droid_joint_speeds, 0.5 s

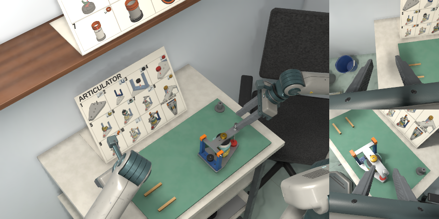R joints 123 98 -114 137 -93 66 11, 454 -408 189, 49 28 -83, 50 -87 0, 47. L joints 93 34 -62 120 -106 103 66, 615 116 343, 55 -12 -83, -22 -98 0, 60. Torso joints 711. Camera 38 586 1522, 39 -51 -77, -81 -59 -2

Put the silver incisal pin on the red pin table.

[0.16, -0.06, 0.43, 0.10, 0.38, 0.37, 0.21, 0.55, 0.00, 0.00, 0.00, 0.00, 0.00, 0.00, 0.00, 0.53, 0.000]
